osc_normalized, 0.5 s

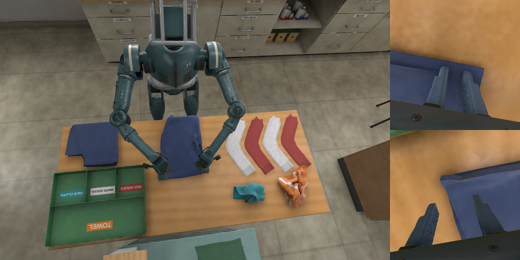R 588 -110 102, 0 0 -100, -100 1 0, 50. L 561 123 17, 0 0 -100, 100 -1 0, 20. Base. Camera 836 -60 1323, -37 12 -92, 12 99 8

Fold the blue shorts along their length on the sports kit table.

[0.000, 0.000, 0.000, 0.000, 0.000, 0.000, 0.09, 0.063, 0.045, -0.004, 0.000, 0.000, 0.000, 0.64, 0.000, 0.000, 0.000]
